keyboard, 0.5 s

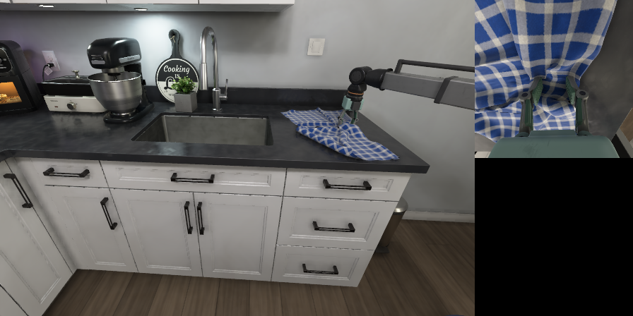R 520 384 991, -1 100 4, 100 1 -6, 46. Base. Camera 1314, 0 50 87, 100 -1 0

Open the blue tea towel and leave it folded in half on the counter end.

> d2 r46 w24 e1
